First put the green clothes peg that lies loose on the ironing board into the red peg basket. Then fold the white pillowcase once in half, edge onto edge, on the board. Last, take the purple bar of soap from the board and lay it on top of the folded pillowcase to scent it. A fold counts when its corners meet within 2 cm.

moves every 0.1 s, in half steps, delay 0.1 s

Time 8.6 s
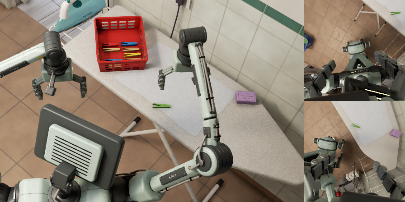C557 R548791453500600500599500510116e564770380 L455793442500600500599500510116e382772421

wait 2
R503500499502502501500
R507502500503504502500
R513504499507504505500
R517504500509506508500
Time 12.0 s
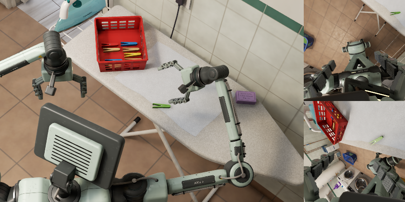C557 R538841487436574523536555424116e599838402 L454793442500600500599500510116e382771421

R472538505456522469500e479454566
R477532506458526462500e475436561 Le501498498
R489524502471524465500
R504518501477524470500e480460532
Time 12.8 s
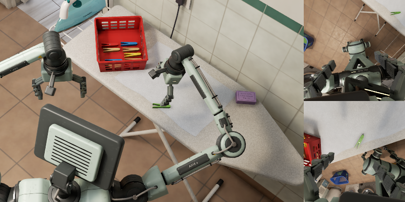C557 R536849488481598502516506402116e590819419 L454793442500600500599500510116e382772421

R517496500493520478500e487466508
R516494499495516482500
R514494497499514484500e490476500
R511498498499510487500
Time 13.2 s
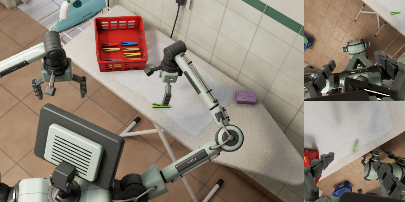C557 R540848487496600501503501400116e588813420 L455793442500600500599500510116e382772421

R507496500498506492500
R504498501498504496500
hold
R500500500
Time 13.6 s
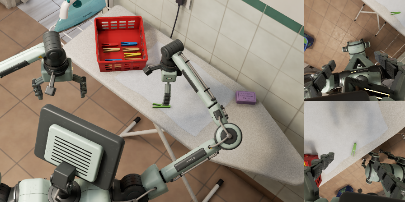C557 R541848487500600500500500400116e587812420 L455793442500600500599500510116e382772421

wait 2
R500510500501500498460
R500522500501500498460
R500530500500500500460
R502532501e506508495
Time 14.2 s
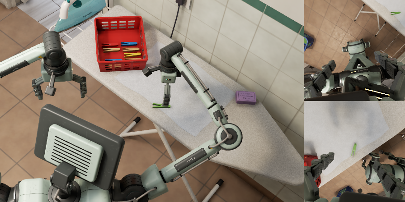C557 R541851487501600500500500400116e588813420 L455793442500600500599500510116e382772421

R502534501
R500536500500500500460
R500536500500500500460
R500536500500500500462
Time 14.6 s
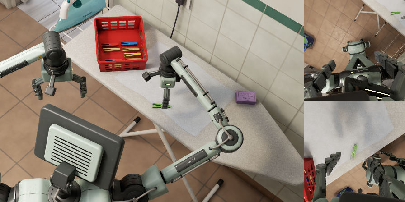C557 R541859487501600500500500400075e589816419 L455793442500600500599500510116e382772421

R500534500
R501532498
R500528500
R500524500
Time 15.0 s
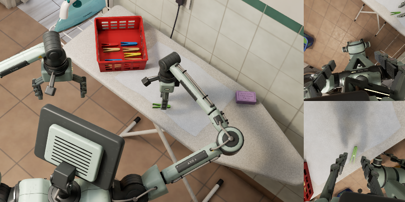C557 R541866487500600500500500400040e590818419 L455793442500600500599500510116e382772421

R500514500
R500504500
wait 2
R500502500
R502508501
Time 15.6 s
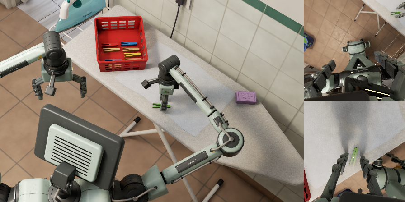C557 R541869487501600500500500400040e590819419 L455793442500600500599500510116e382772421

R502512501
R502512501
R500510500
R500508500
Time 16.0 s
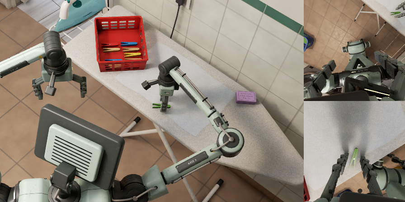C557 R541871488500600500500500400040e590820419 L455793442500600500599500510116e382772421

R500506500
R500506500
R500506500e499496497
R500500500
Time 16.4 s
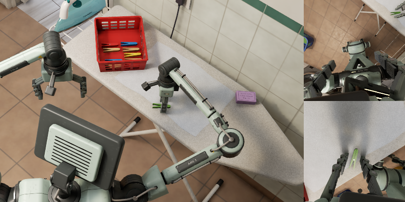C557 R541873488500600500500500400040e591820419 L455793442500600500599500510116e382772421

hold
hold
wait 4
R500498500
R500496500
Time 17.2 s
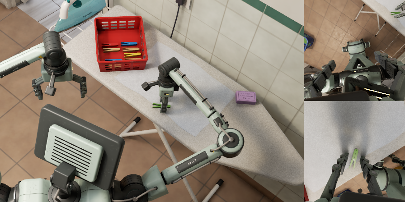C557 R541872488501600500500500400040e590820419 L455793442500600500599500510116e383772420

R500496500
hold
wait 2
R500500500500500500468
hold
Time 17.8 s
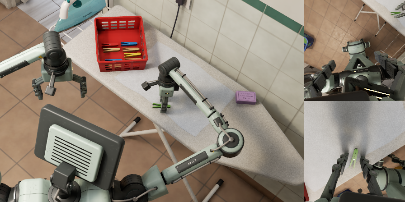C557 R541872488500600500500500400040e590820419 L455793442500600500599500510116e383772420

hold
hold
hold
hold
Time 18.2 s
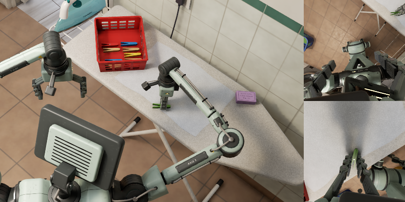C557 R541872488501600500500500400014e590820419 L455793442500600500599500510116e383772420

hold
R500500500500500500494
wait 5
R499478502
R499456502
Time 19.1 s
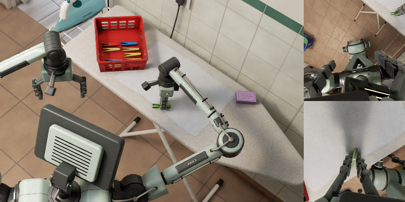C557 R541870488500600500500500400013e590819419 L455793442500600500599500510116e383772420

R495450504
R491454506
R484454513500498500500
R475454522
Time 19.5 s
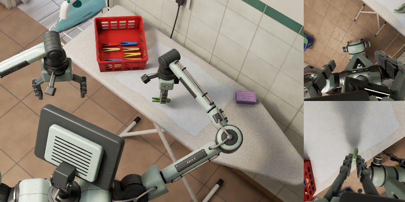C557 R539859489500600500500500400013e588815421 L455793442500600500599500510116e383772420

R466456532500498500500
R457460541500498500500
R450464548500496500500
R446470550
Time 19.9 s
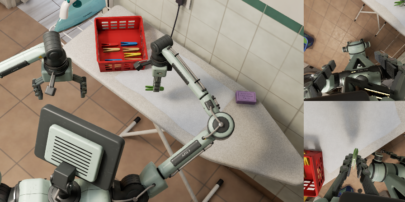C557 R530850498500600499502499400013e578807431 L455793442500600500599500510116e383772420

R448484551502498501500
R450492551502496501500
R453496550
R453498550503498499500e449484538
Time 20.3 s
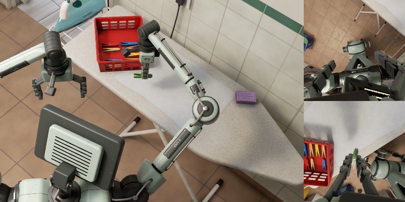C557 R519847510500600499505499400013e566803442 L455793442500600500599500510116e383772420

R453498550503496499500
R453498550
R453500550502498501500
R456500550
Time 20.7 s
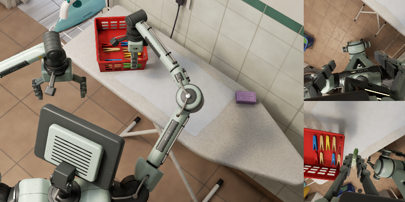C557 R508847521500600499507499400013e553801451 L455793442500600500599500510116e382772421

R457500548503498499500
R458498546503496499500
R461498546e430502527
R464500545502498501500
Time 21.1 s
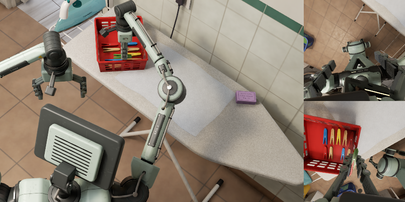C557 R499847531500600499509499400013e538802458 L455793442500600500599500510116e382772421

R465500544503498499500
R469500537501498498500
R481500521
R495500507
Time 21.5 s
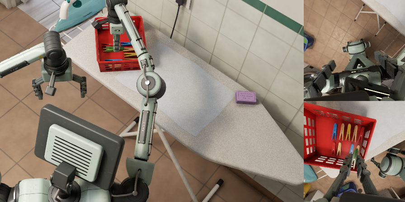C557 R492847539500600499510499401013e523805463 L454793442500600500599500510116e383772421

hold
R503500499502500501500
R500500500
hold
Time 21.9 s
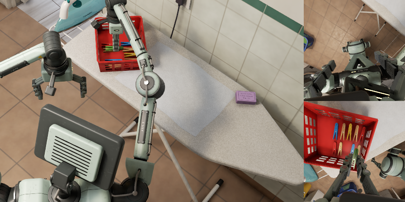C557 R492847539500600500510500401013e524805462 L455793442500600500599500510116e382772421

R499502502
R496512509
R493522517503500499500
R492530522507500500500
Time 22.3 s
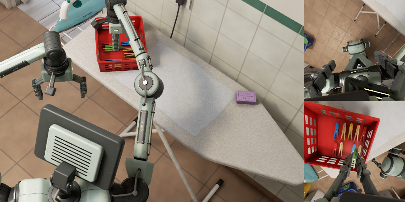C557 R492849541500600501510501401013e523807463 L455793442500600500599500510116e382772421

R493536524507500500500
R494538523506500502500
R494542520506500502500
R496540517
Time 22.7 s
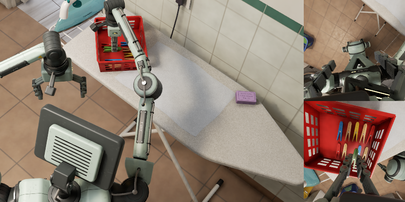C557 R490858546499600506510506401013e523811465 L455793442500600500599500510116e382772421

R496538512503500499500e502510504
R497538508
R498532506
R499524504
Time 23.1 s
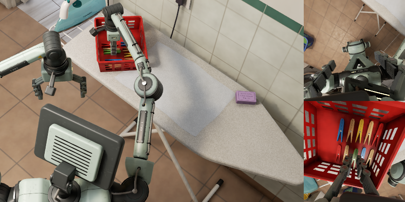C557 R490866548500600507510507401013e523814466 L455793442500600500599500510116e382772421

R500516500
R501512498
R500510500
R500510500
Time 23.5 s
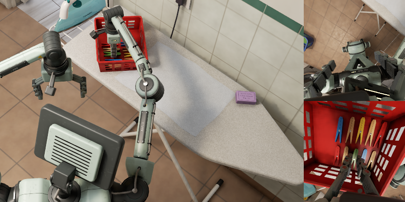C557 R490869548499600507510507401013e525815466 L455793442500600500599500510116e382772421

R500508500
R500504500
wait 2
R500500500500500500514
R500500500500500500509
hold
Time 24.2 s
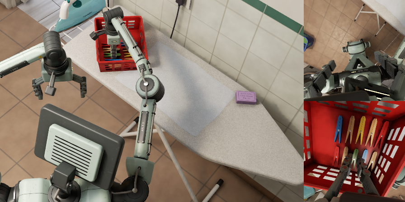C557 R490870548500600507510507401013e525815467 L455793442500600500599500510116e382772421

hold
hold
hold
hold
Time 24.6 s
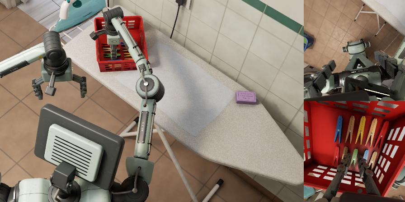C557 R490870548500600507510507401023e525815467 L455793442500600500599500510116e382772421

hold
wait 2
R501490498
R501478498
R501472498
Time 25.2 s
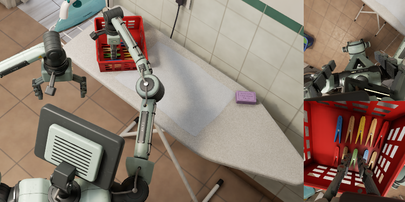C557 R490869548500600507510507401022e525815466 L455793442500600500599500510116e382772421

R501472498
R501474498
R499478497
R498486499
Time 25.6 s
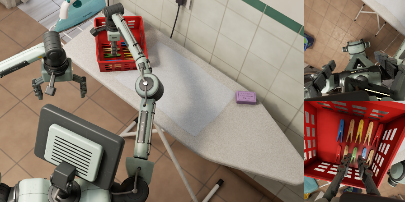C557 R490863548499600507510507401022e524813466 L455793442500600500599500510116e382772421

hold
hold
hold
R506490499501492498523
